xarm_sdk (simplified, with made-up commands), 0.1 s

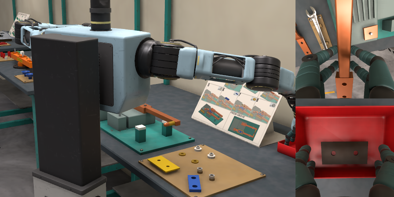R 579 -520 26, 29 -11 -95, -33 -94 1, 112, tips 19 -73 127, 19 73 127, -19 73 127, -19 -73 127. L 469 437 174, 0 0 -100, -59 -81 0, 17, tips 19 16 130, 19 -18 131, -19 -18 131, -19 16 131. Base. Camera -906 -848 611, 79 55 -27, 57 -82 1
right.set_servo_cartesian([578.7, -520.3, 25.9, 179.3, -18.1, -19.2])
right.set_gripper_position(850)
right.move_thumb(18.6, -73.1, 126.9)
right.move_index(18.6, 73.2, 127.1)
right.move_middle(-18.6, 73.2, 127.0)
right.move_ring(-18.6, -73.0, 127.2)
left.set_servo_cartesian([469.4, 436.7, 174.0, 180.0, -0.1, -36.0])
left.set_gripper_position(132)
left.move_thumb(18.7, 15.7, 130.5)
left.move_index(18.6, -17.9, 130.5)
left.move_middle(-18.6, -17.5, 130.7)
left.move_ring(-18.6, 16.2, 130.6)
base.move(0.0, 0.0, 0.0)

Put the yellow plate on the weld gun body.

right.set_servo_cartesian([575.5, -520.0, 71.8, 179.5, -17.9, -19.4])
right.move_index(18.6, 73.5, 126.9)
right.move_middle(-18.6, 74.0, 126.7)
right.move_ring(-18.6, -73.9, 126.7)
left.set_servo_cartesian([468.5, 435.8, 180.1, 180.2, -0.2, -36.0])
left.set_gripper_position(19)
left.move_thumb(18.6, -6.8, 119.9)
left.move_index(18.6, 13.9, 112.6)
left.move_middle(-18.6, 14.6, 112.7)
left.move_ring(-18.6, -15.6, 112.8)
base.move(0.1, -0.1, 0.0)
